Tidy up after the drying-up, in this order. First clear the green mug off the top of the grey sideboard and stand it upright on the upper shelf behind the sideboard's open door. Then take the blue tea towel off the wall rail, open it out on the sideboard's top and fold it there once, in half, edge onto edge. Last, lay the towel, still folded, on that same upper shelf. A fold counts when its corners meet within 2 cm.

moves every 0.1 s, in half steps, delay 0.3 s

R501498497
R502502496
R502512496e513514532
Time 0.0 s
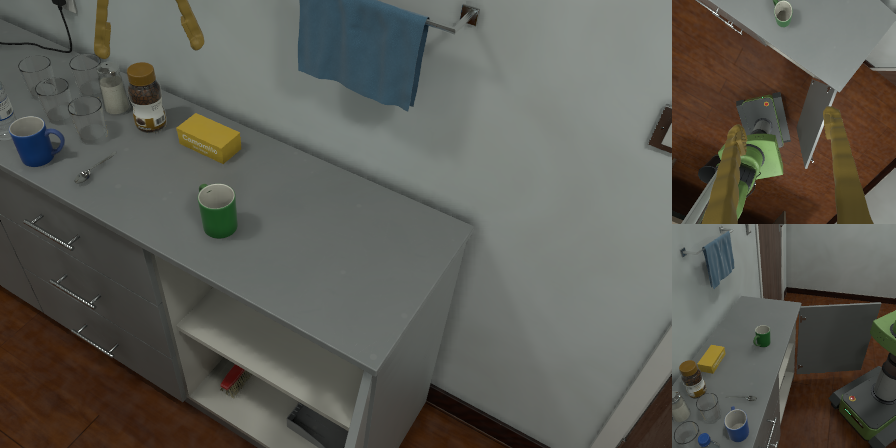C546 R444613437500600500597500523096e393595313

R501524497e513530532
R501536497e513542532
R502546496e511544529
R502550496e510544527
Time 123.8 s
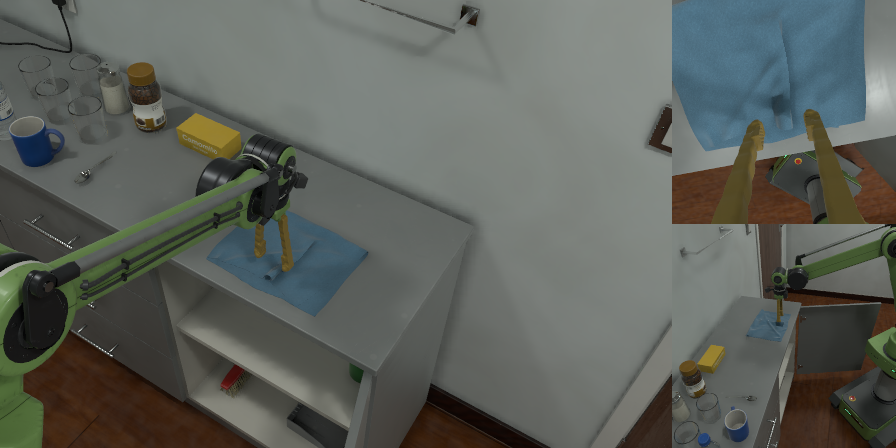C546 R474759477500600500585500448050e416644357

R502516499
R502504499
hold
hold
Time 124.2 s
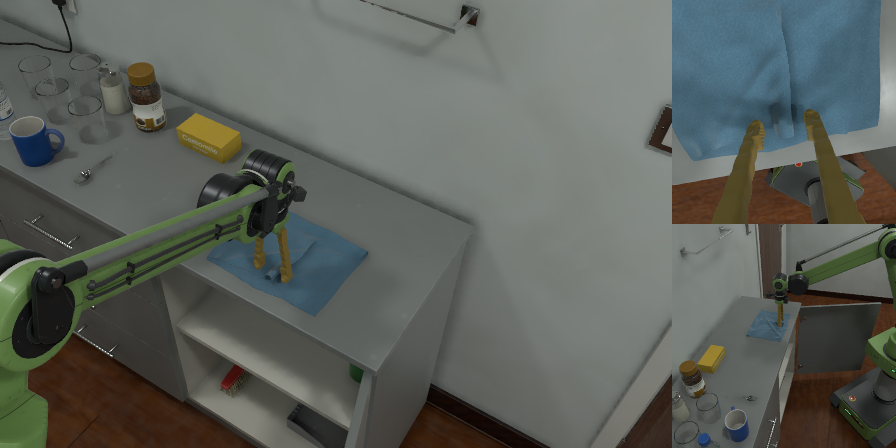C546 R474767477500600500585500448050e417645359

R501498497502500499460
R501498497502500499460
R501498497500500500460
R502498499500500500460
R502498499500500500460
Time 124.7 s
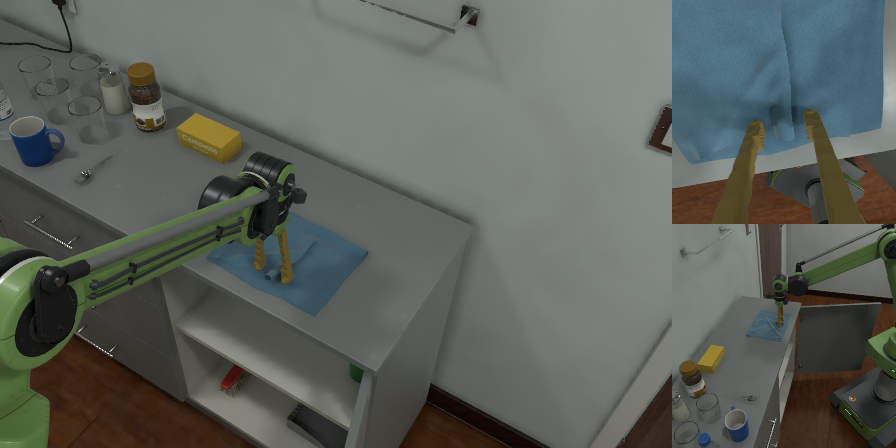C546 R474768477500600500585500448050e417646359

R501498497500500500466
hold
hold
hold
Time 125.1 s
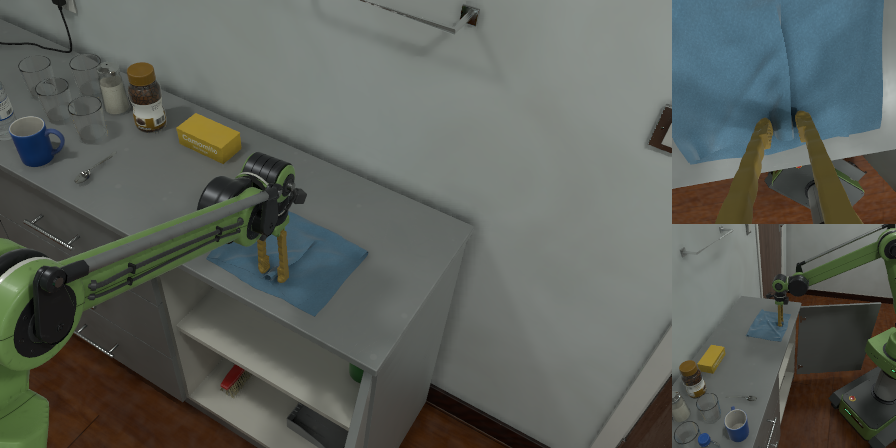C546 R474768477500600500585500448025e417646359

hold
hold
hold
hold
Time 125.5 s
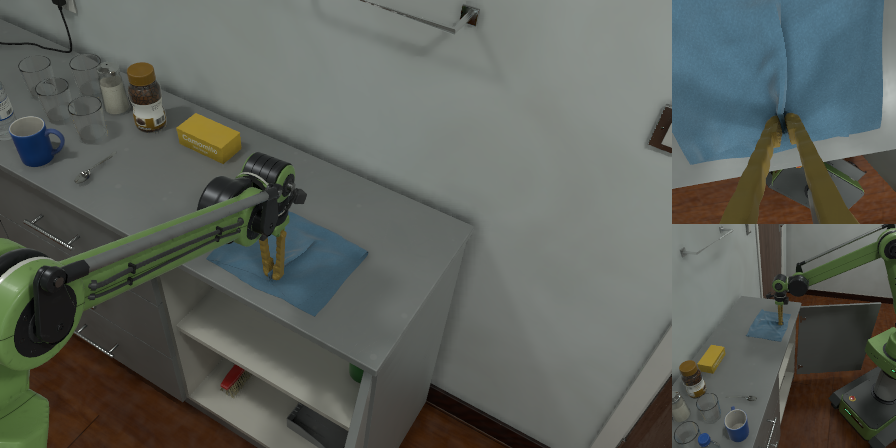C546 R474768477500600500585500448003e417646359

hold
R496496493
R490494485
R490492480
R491494482
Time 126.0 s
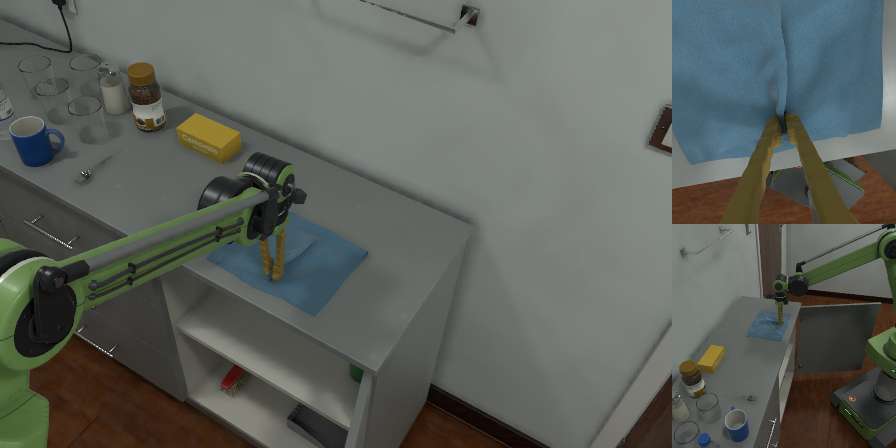C546 R474768477500600500585500447002e417646359

R495496489
R499496494
hold
hold
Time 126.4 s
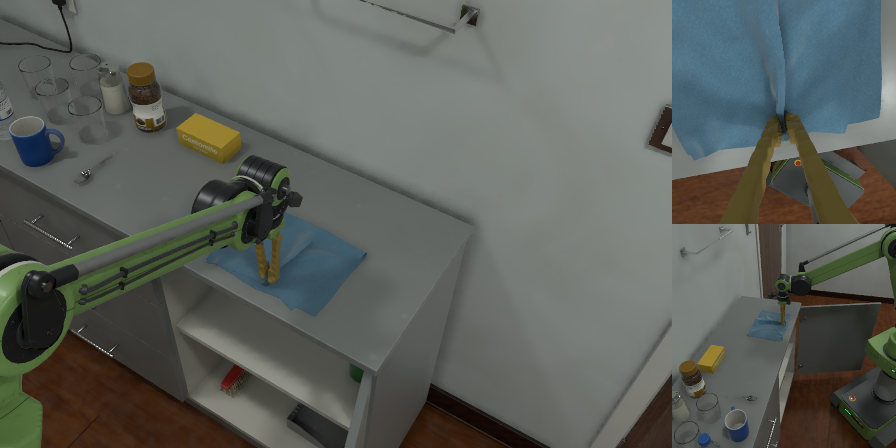C546 R472767473500600500585500448002e415644356

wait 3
R501500502
R500502504
R500504504
R502502503501500502518
hold
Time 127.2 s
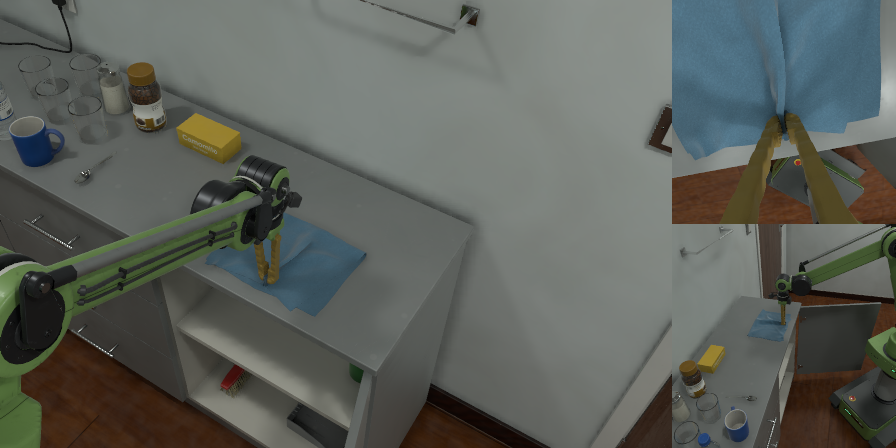C546 R472767473500600500585500447002e415644356

R502498499500500500500
hold
hold
hold
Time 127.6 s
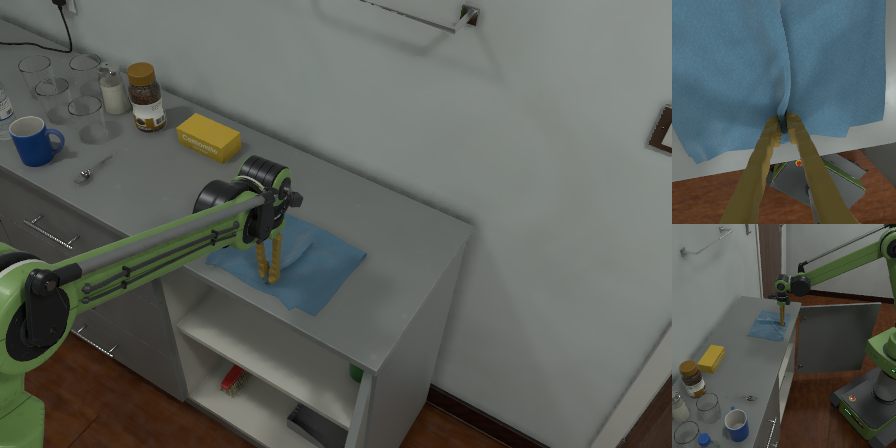C546 R472768475500600500585500447006e416644357

R501498497500500500520
R502498496
R504498495
R505498492
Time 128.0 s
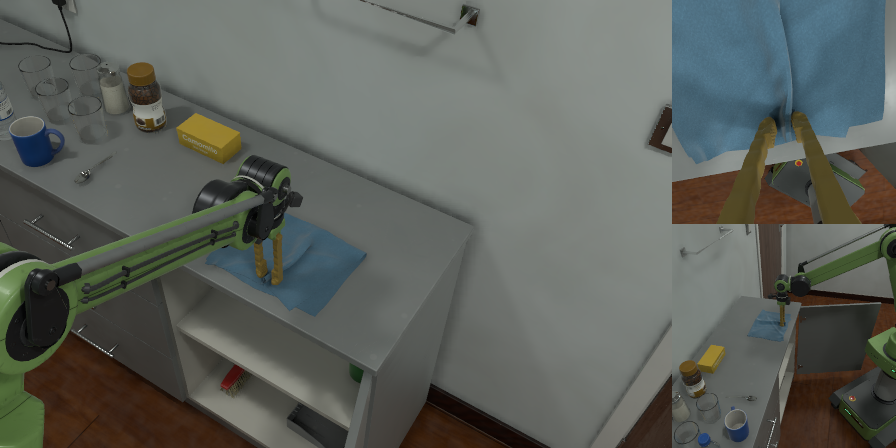C546 R472768474500600500585500447020e416644357

R505498492
hold
hold
hold
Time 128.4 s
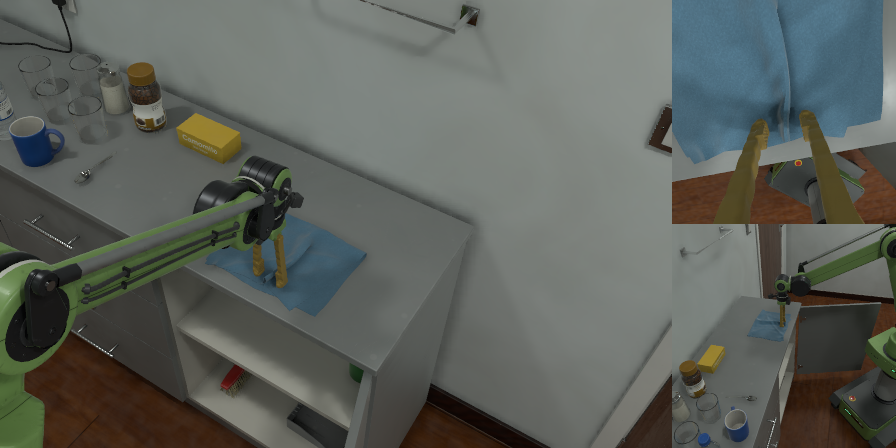C546 R473768474500600500585500447040e416644357

R502506496
R501512497
R502510499
hold
hold
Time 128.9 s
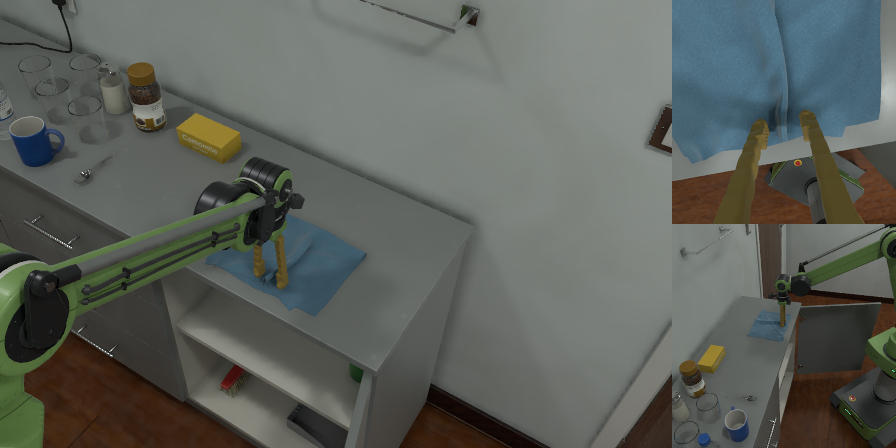C546 R473768473500600500585500447040e416644357

R503502498500500500508
R505502497500498500516
R507502496
R507502496500498500522
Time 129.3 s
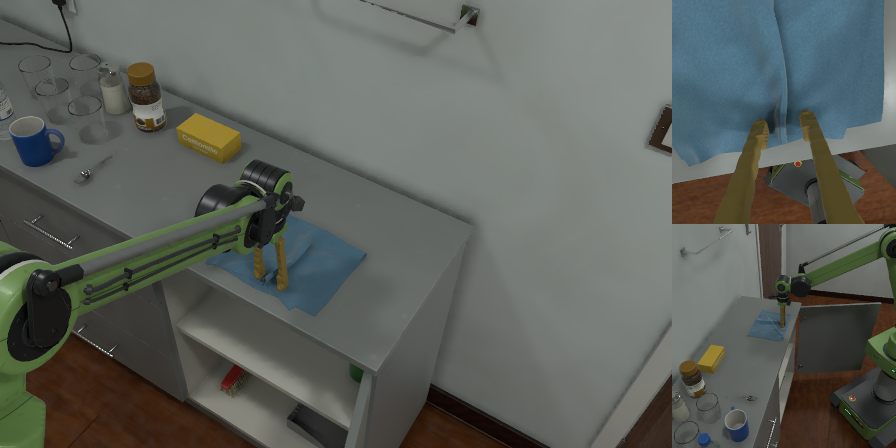C546 R473769473500600500585500447040e416645357

R507502496500498500500
R508502495500496500517
R508500495
R508500495502498499511
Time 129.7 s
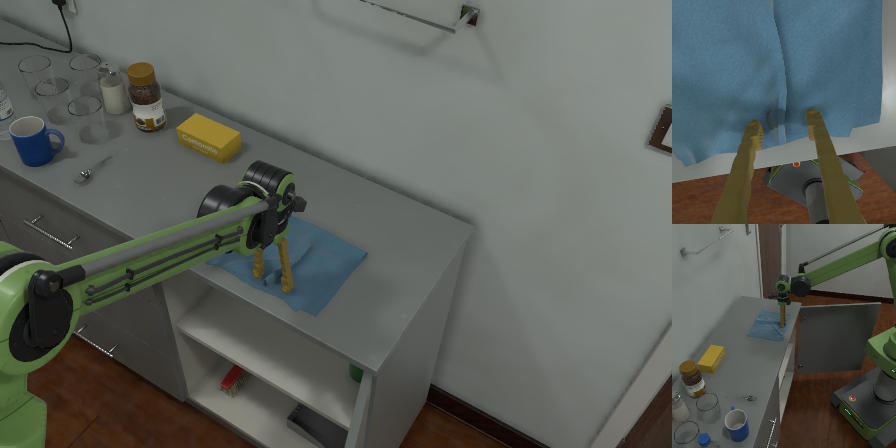C546 R474769473500600500586500449059e417645357

R507500496502498499500
R507500496500496500511
R507500496
R508500495500498500511
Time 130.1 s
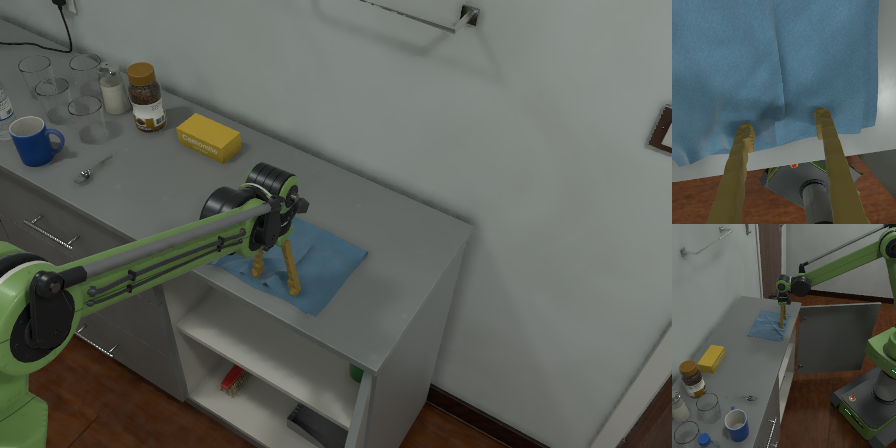C546 R476770472500600500587500450079e417645357

R508500495500498500500
R510500496500496500500
hold
R505500497
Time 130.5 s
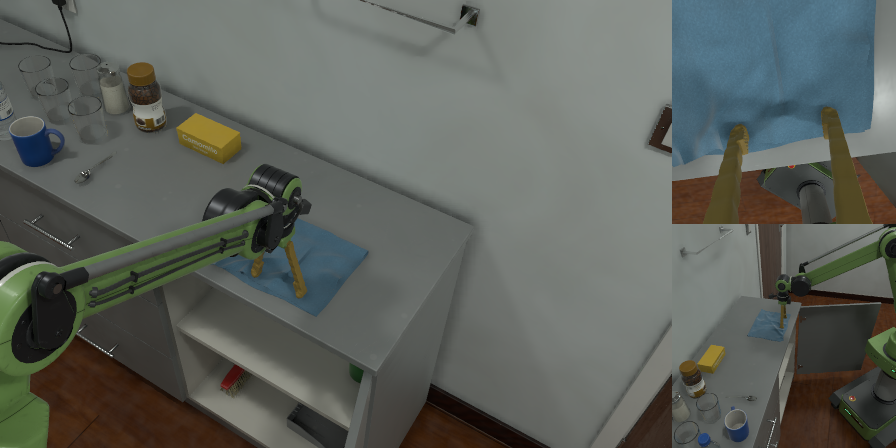C546 R477770472500600500588500452094e418645357

hold
hold
hold
R501482497
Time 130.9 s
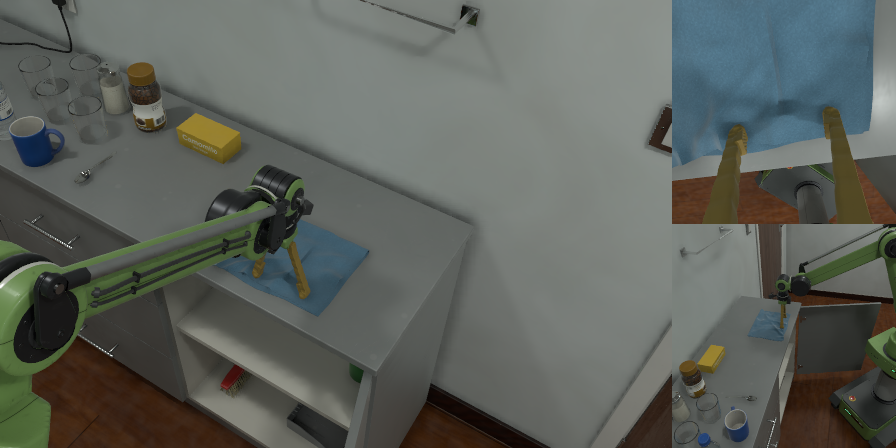C546 R478770471500600500588500453095e418645357

R501464497500500500497
R500450500
R501446509500502500485
R498438523500504500500
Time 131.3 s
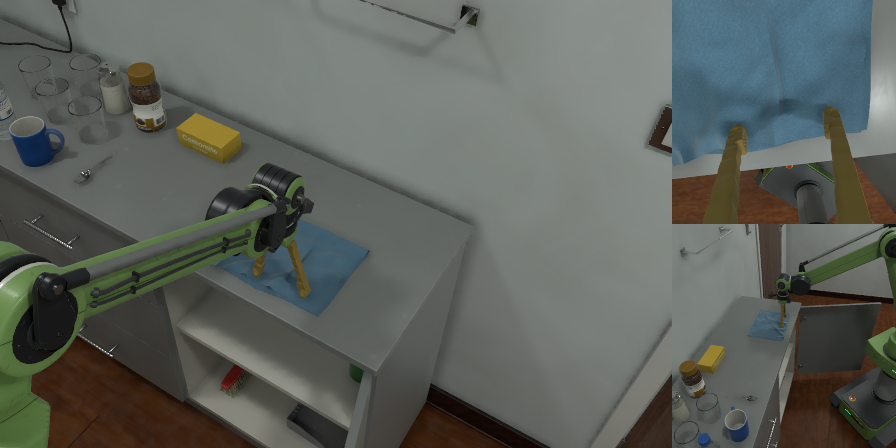C546 R478768471500600500588500453094e418645357

R496432535500506500478
R495428541500506500500
R498432542502506499488
R498444534502506499500
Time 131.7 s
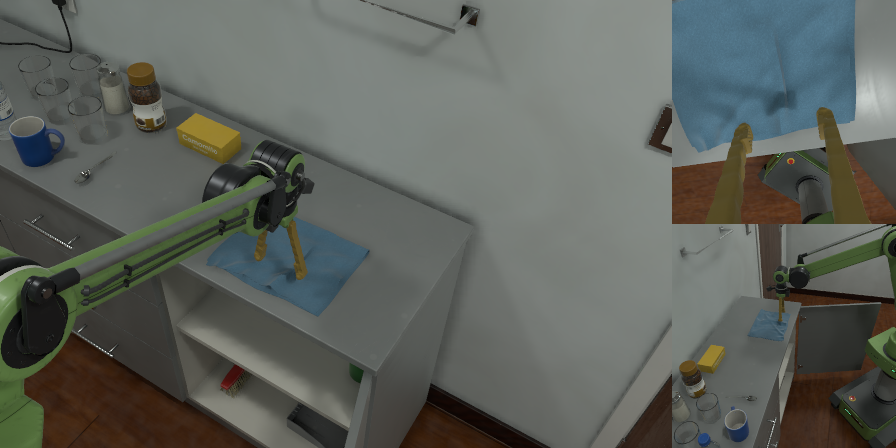C546 R478756475500600500588500452076e416644355

R499458524
R497478511
R499492503
hold
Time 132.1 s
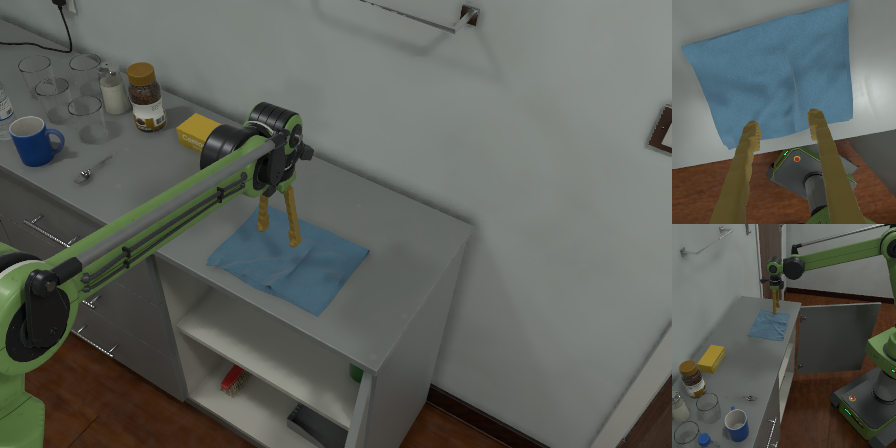C546 R477744483500600500585500448060e416644357

hold
R504502502500492500500
R507506507500482500497
R511512514501470502500
R515516521501458502495
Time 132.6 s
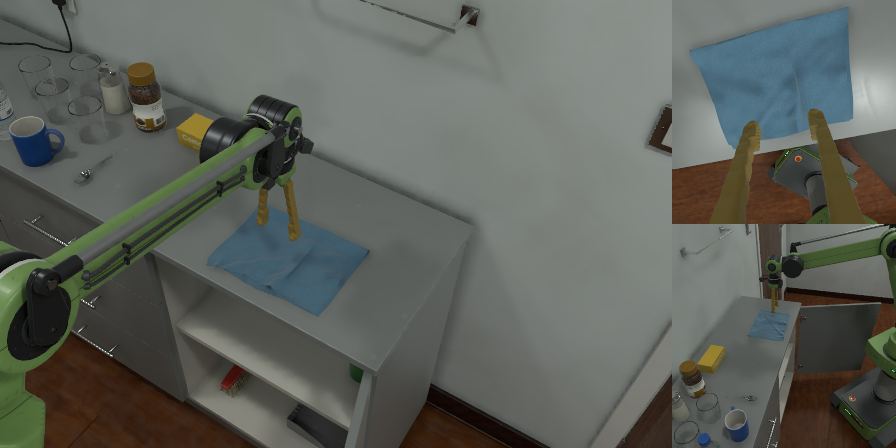C546 R477742484500600500585500448060e416645357

R521524530500444500500
R522530536500432500497
R524532539500424500500
R527534540502422499500
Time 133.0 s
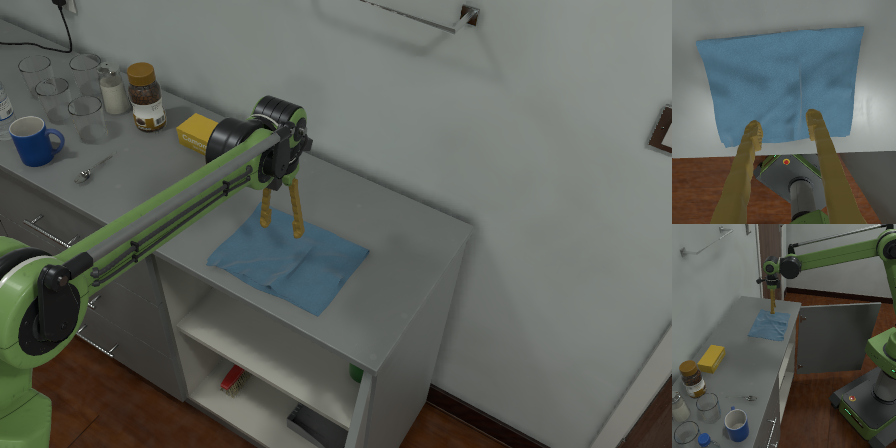C546 R479745487500600500594500467055e418647361

R528534541502420499500
R528534541500420500495
R525532541500422500500
R522530536502428499500
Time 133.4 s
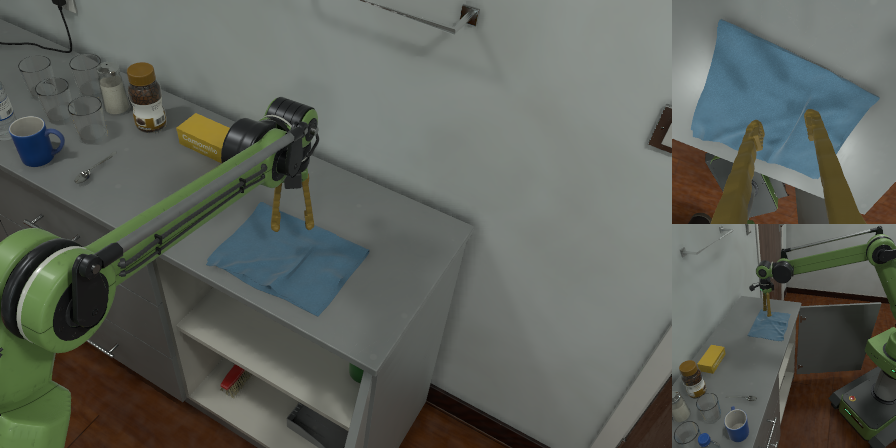C546 R484752496500600500598500519052e423653370

R519526531502440499500
R516520525500452500500
R512512516500464500500
R508508509502476499497
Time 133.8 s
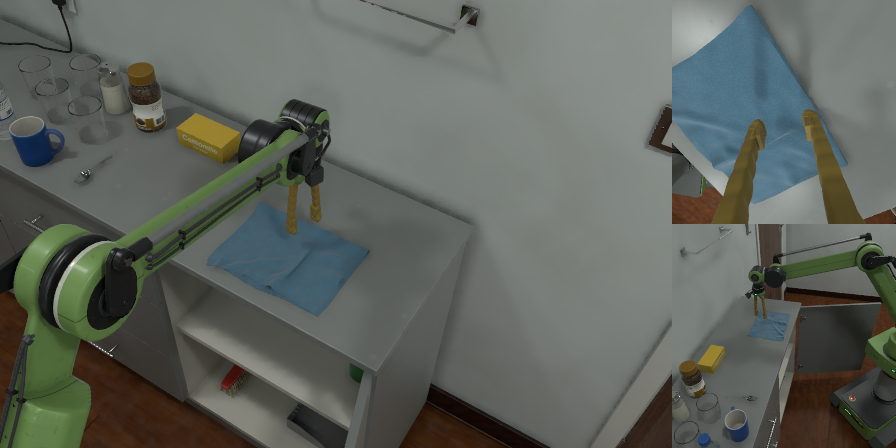C546 R489759504500600500573500568047e428660379

R505502504
hold
R501498497500500500500
R501498497
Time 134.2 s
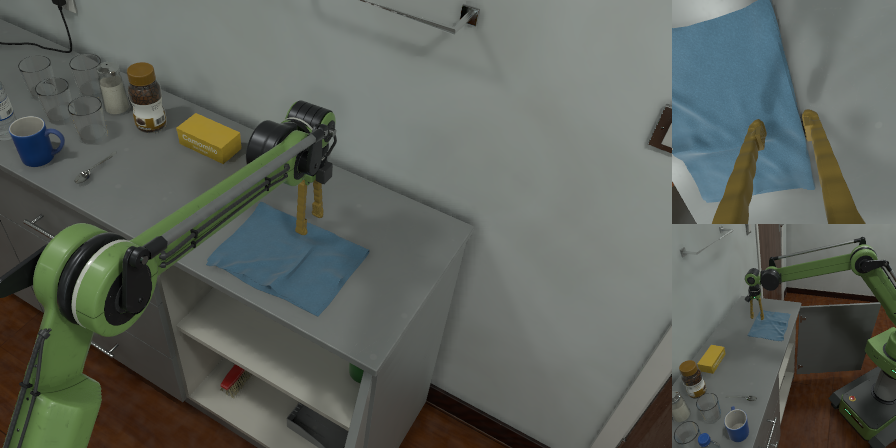C546 R492762509500600500552500586047e430664383

hold
hold
R502512499
R500524500
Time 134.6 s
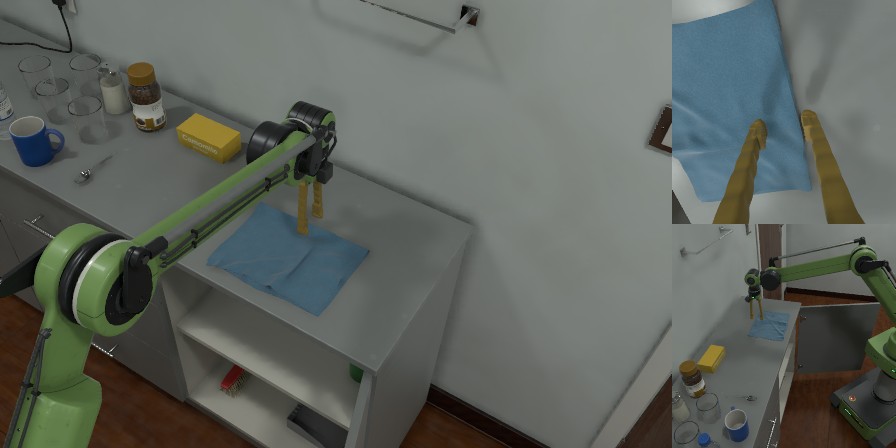C546 R492763509500600500551500586044e430664383

R501532502
R503526501
R503516501
R501504497
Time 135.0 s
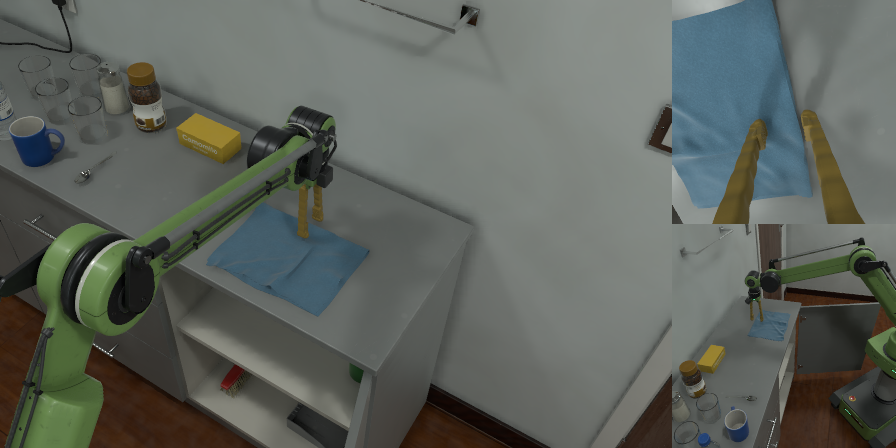C546 R492766509500600500551500586044e430665384

hold
hold
R502500499500500500460
R502500499500500500460
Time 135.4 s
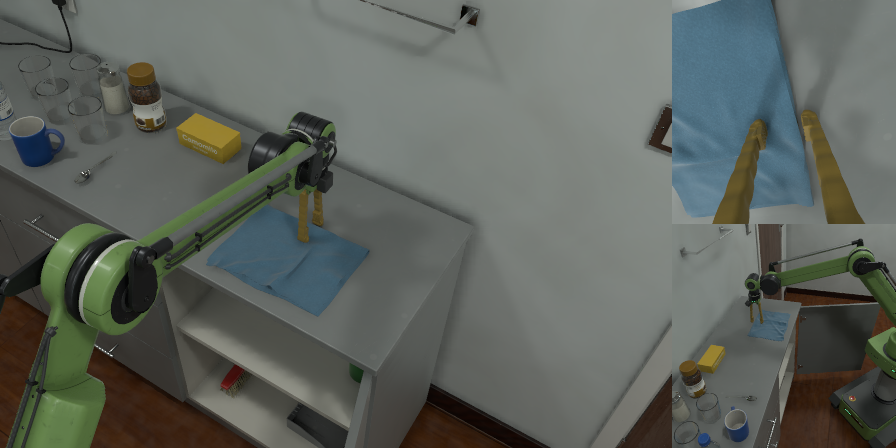C546 R492769509500600500551500586044e431666385

R499500498501500502460
R499500498503500501460
R502500499502500499490
R502500499500500500490
R502500499500500500490
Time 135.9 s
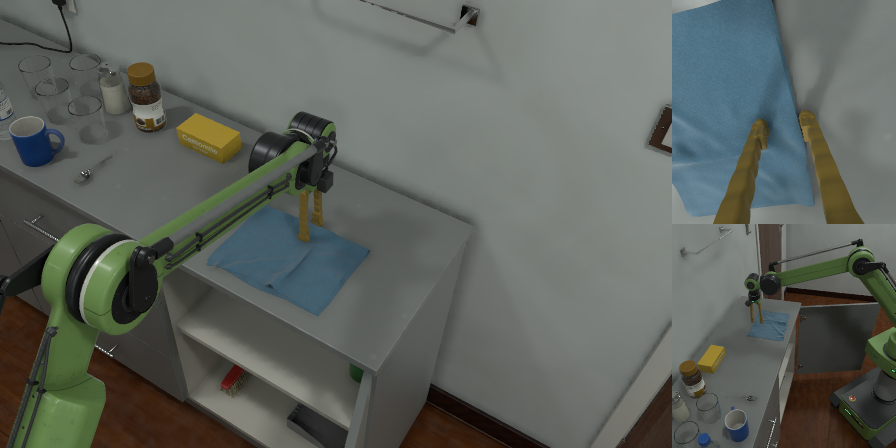C546 R492769509500600500551500586036e431666385

R501500497500500500490
R501500497502500499490
R502500499502500499490
R502500499500500500492
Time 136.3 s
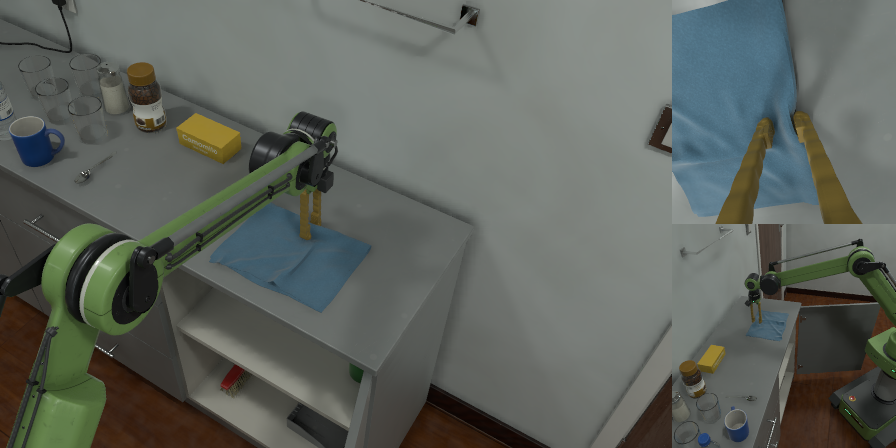C546 R492769509500600500551500586025e431666385

R502500499500500500492
R502500499500500500495
hold
hold
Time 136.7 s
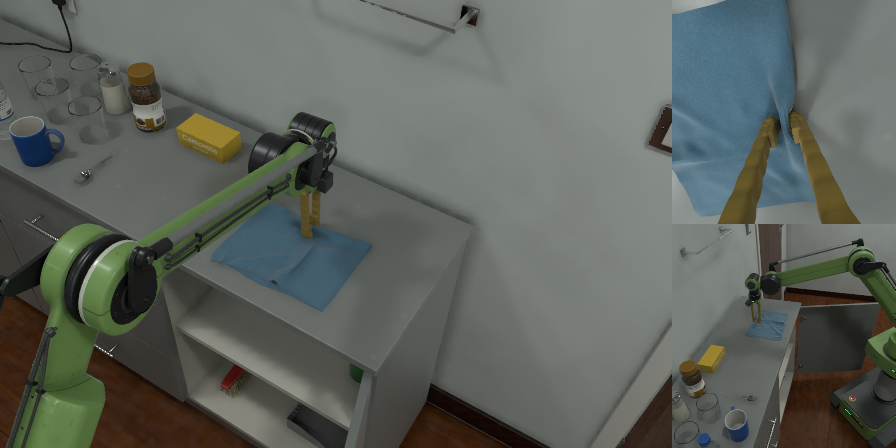C546 R492769509500600500551500586011e431666385

hold
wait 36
R500490496
R499482494500502500500
R497478492500504500500
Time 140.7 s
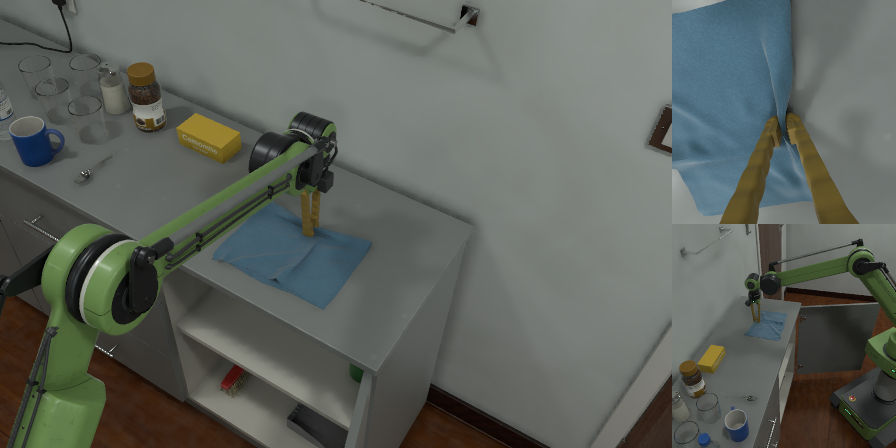C546 R492769509500600500551500586003e431666385

R497480495
R497486495
hold
hold
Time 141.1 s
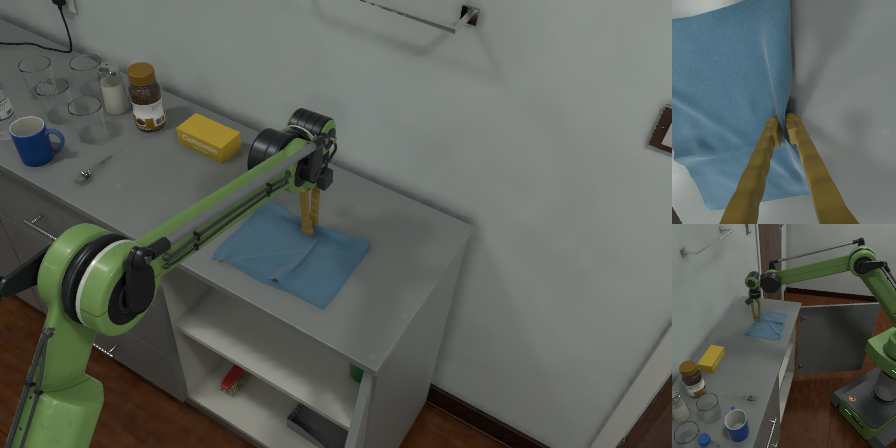C546 R492766509500600500552500585003e431665384

hold
R493498485502500499500
R483498468
R471496450
R466498441
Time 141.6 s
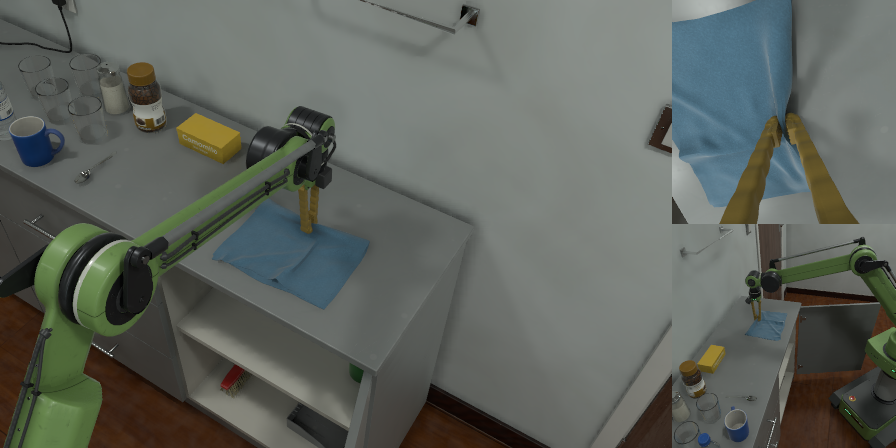C546 R491765508500600500552500585003e430664383

R460498433502500499500
R458498429
R456498429
R457498430500500500500
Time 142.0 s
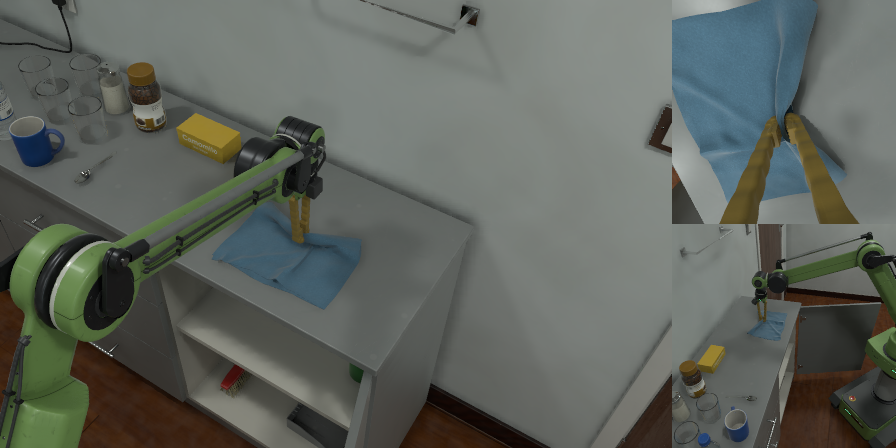C546 R486765499500600501552499585003e426657376

R457498430
R458498429
R457500430500500500500
R457500430
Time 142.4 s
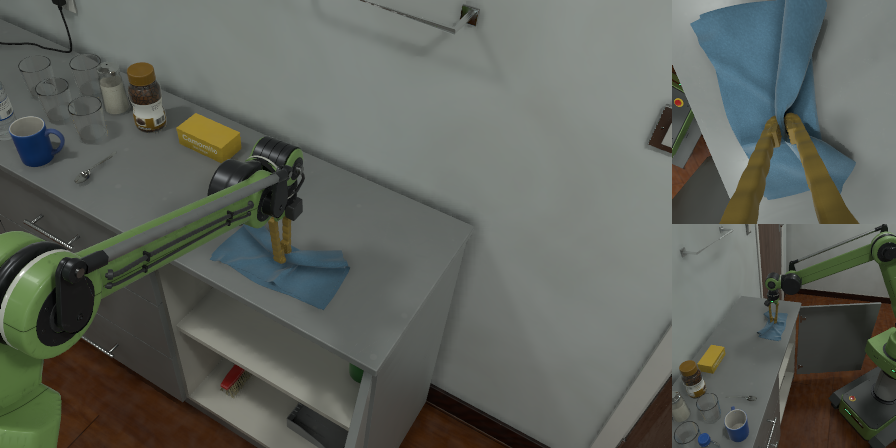C546 R477766485502600502552497585003e419648363

R452500431502500499500
R452502434
R446504432503500498500
R443508434504500500500
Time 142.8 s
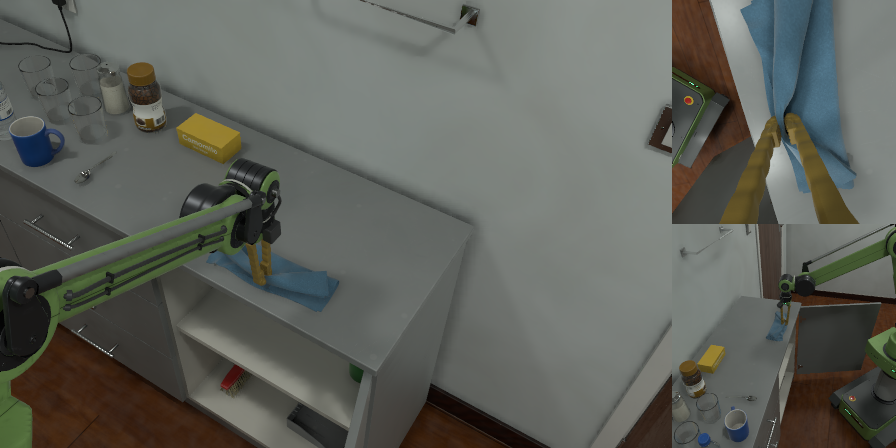C546 R468766470502600503552496585003e412641351

R438518438504500500500
R441534450503500498500
R446554470505500497500
R454568486505500497500
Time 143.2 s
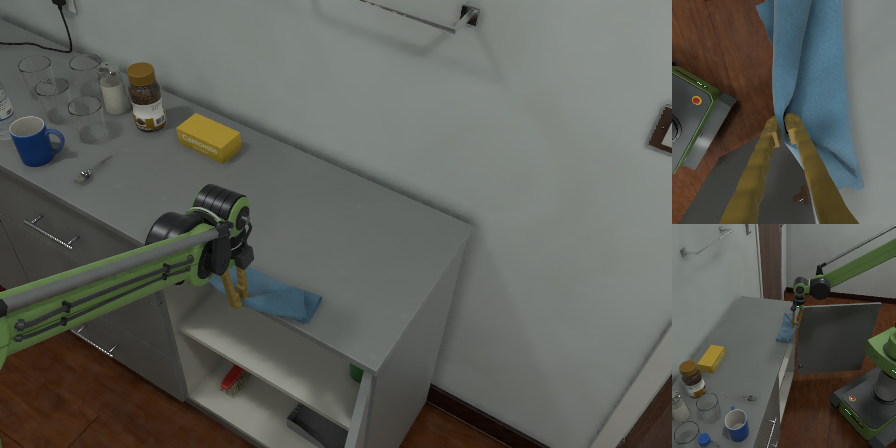C546 R456767456504600506552493585003e404636337

R463576502503500498500
R468580508503500498500
R471582511504500500500
R472580512506500499500
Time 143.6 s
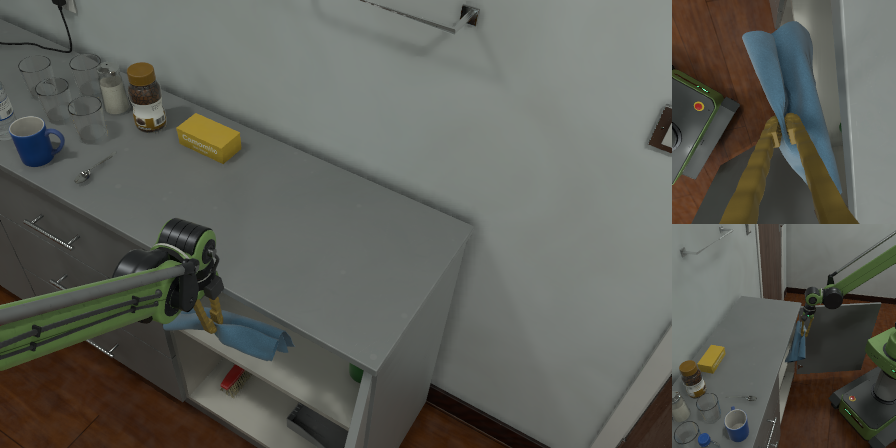C546 R445778450506599510552488585003e401635334

R476580515
R479582515503500498500
R488584519503500498500
R495582522504500500500
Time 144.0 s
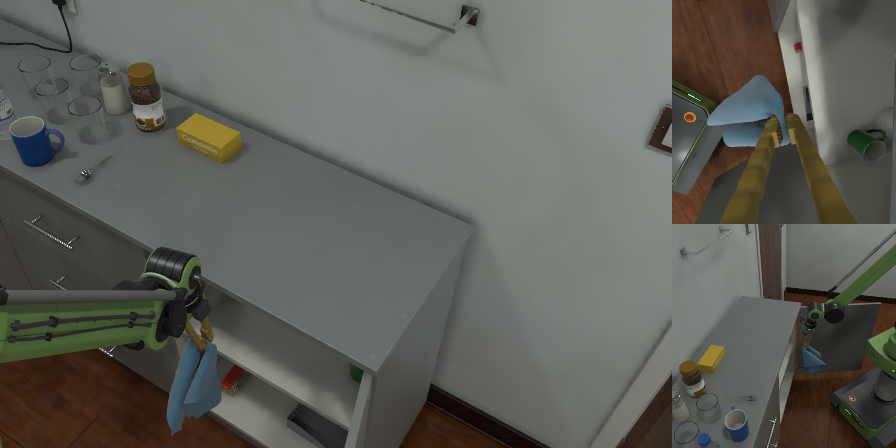C546 R438796452508599513552484584003e404639346

R500578523504500500500
R502568522
R503554517502500499500
R503538512
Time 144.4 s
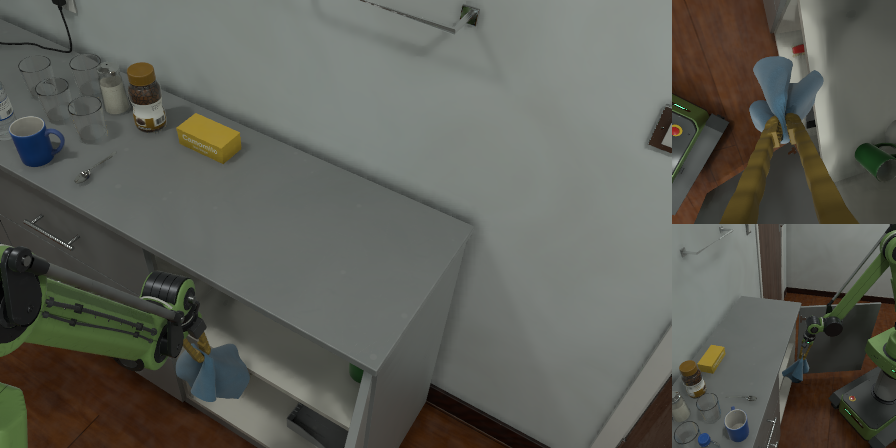C546 R435814456510598516552481584003e407646363

R502516503
hold
hold
R500498500
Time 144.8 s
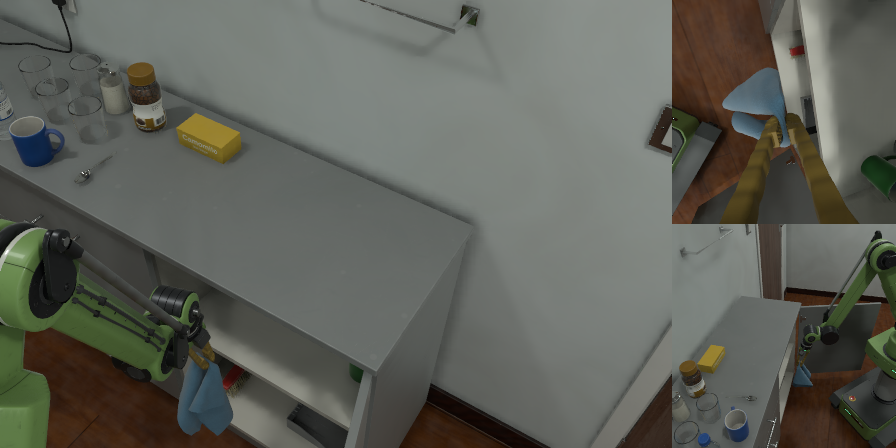C546 R436826460511598518551479583003e410653376

hold
hold
hold
hold
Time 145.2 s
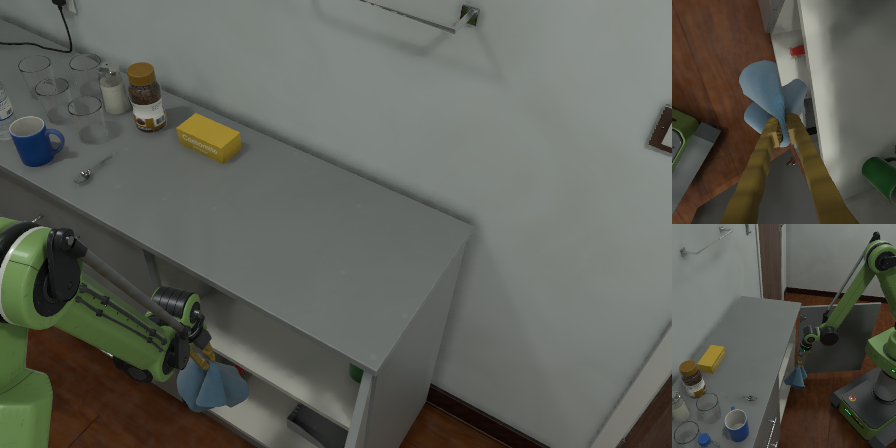C546 R436827460511598518551479583003e411654377

hold
hold
hold
hold
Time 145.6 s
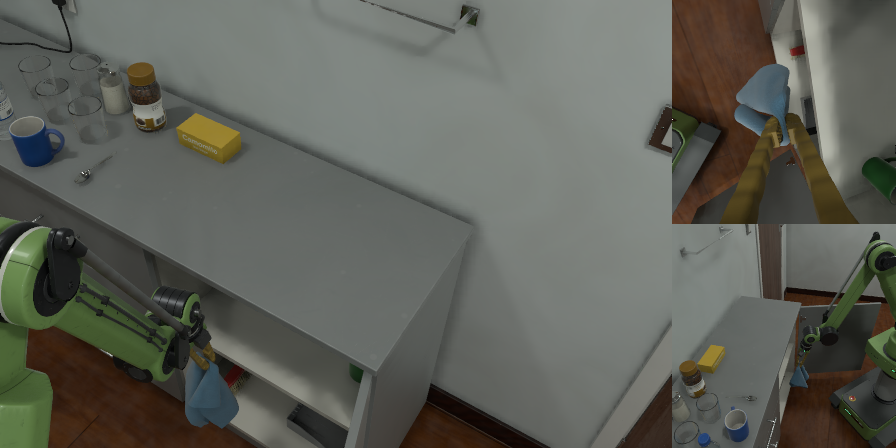C546 R436827460511598518551479583003e411654377

hold
hold
hold
hold
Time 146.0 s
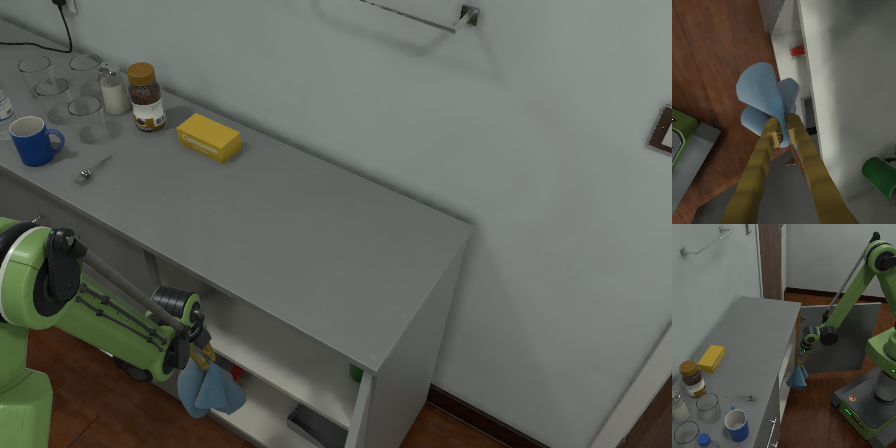C546 R436827460511598518551479583003e411654377

hold
hold
hold
hold
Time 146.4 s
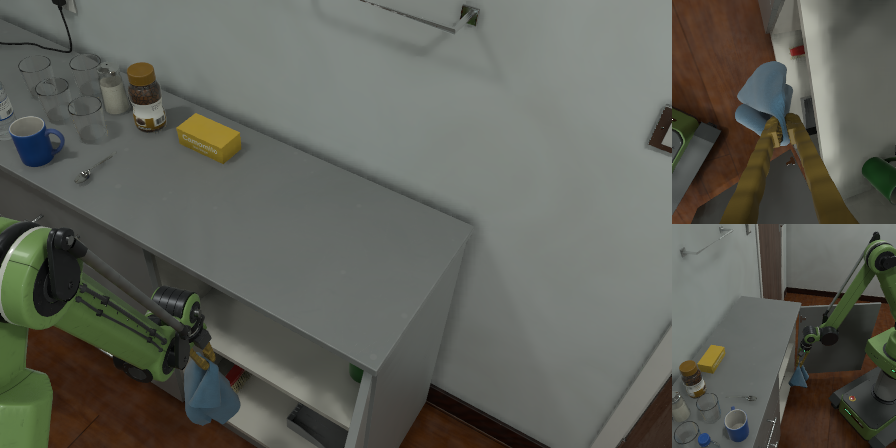C546 R436827460511598518551479583003e411654377

hold
hold
hold
hold
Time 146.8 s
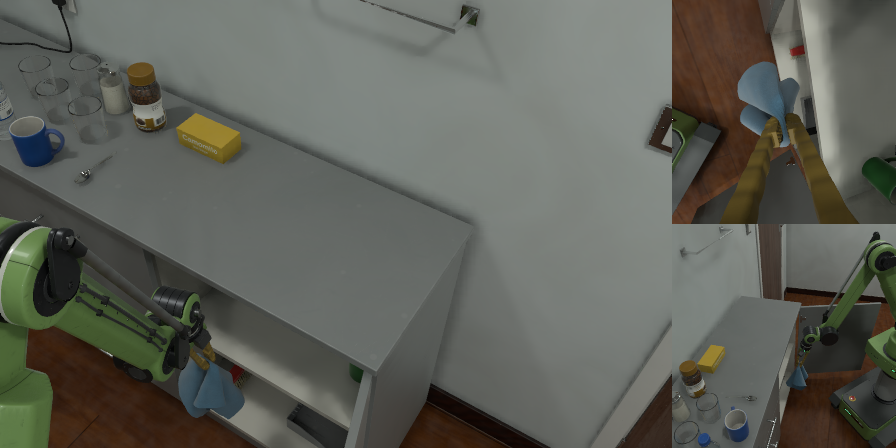C546 R436827460511598518551479583003e411654377

hold
hold
hold
hold
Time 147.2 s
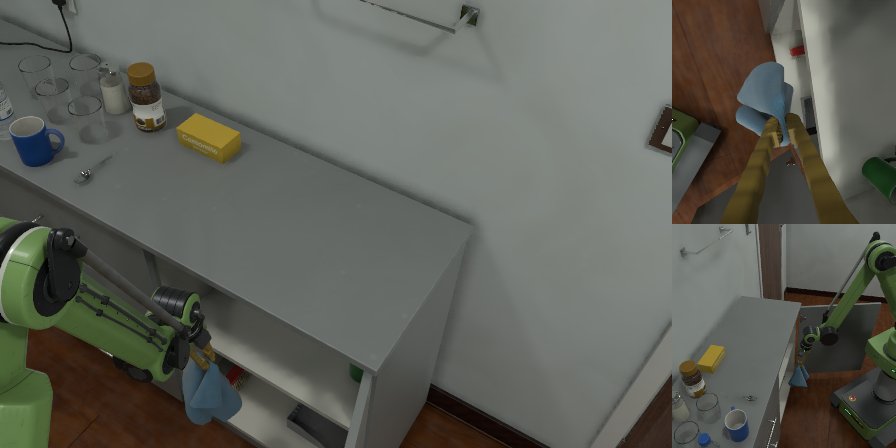C546 R436827460511598518551479583003e411654377

hold
hold
hold
hold
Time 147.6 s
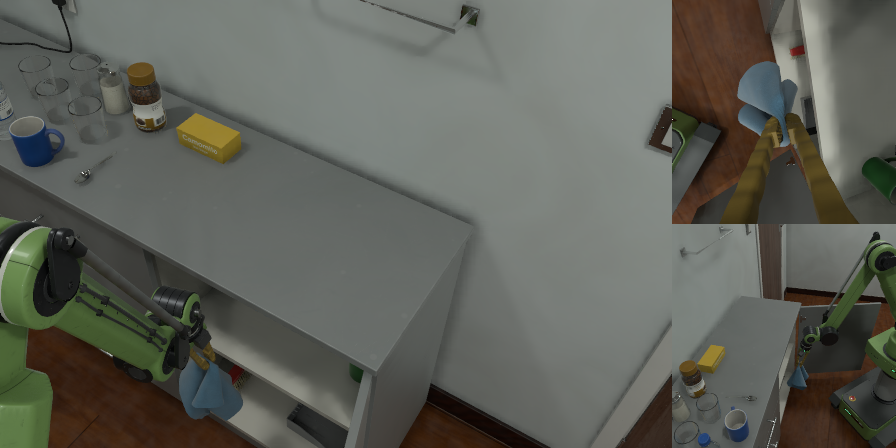C546 R436827460511598518551479583003e411654377

hold
hold
hold
hold
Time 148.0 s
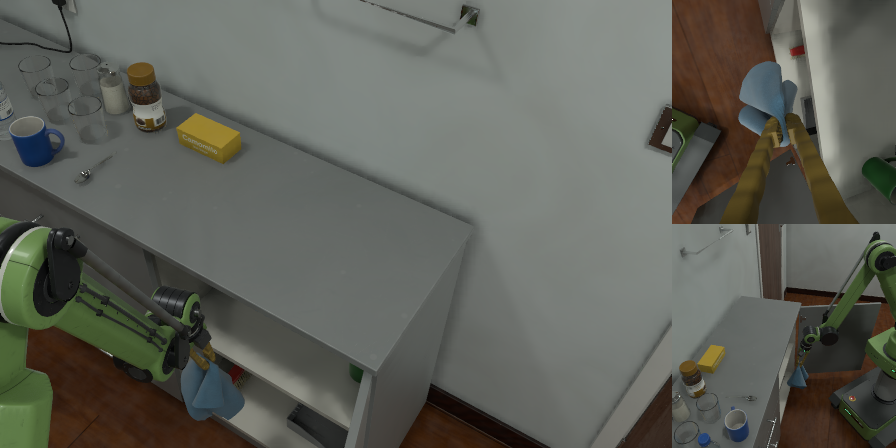C546 R436827460511598518551479583003e411654377

hold
hold
hold
hold
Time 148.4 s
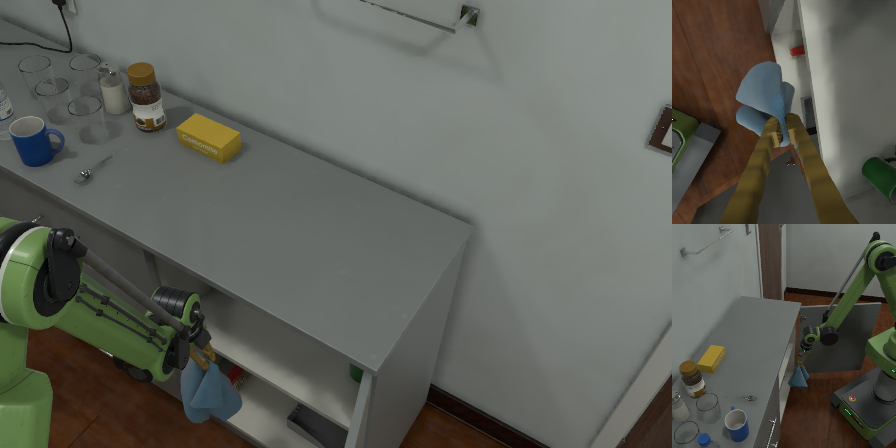C546 R436827460511598518551479583003e411654377

R502500499
R505512504502500499500
R509528511503500498500
R513548520505500497500
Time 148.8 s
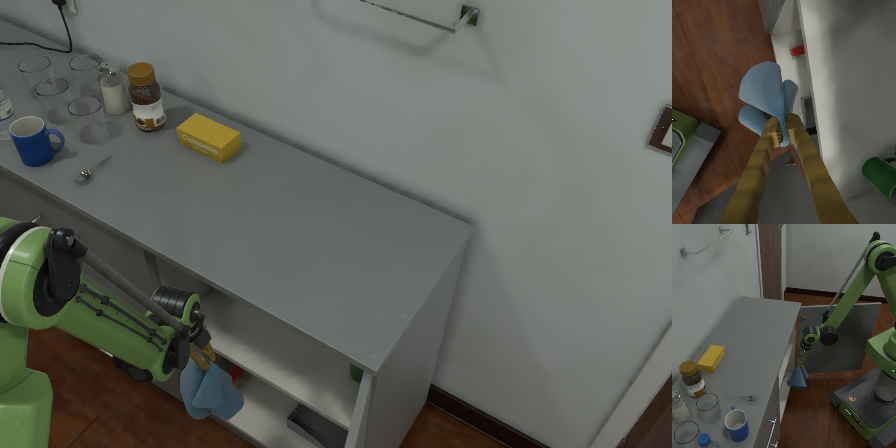C546 R436827460511598518551479583003e411654377

R516560525505500497500
R520564532507500496500
R524560535507500496500
R525552536507500496500
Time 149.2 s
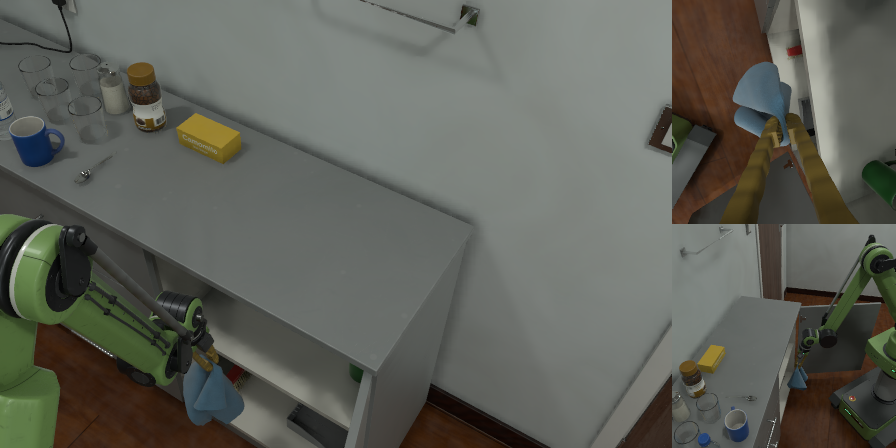C546 R437833463512597520551477583003e412658382

R526544538507500496500
R526536542507500496500
R529532546507500496500
R530528545507500496500
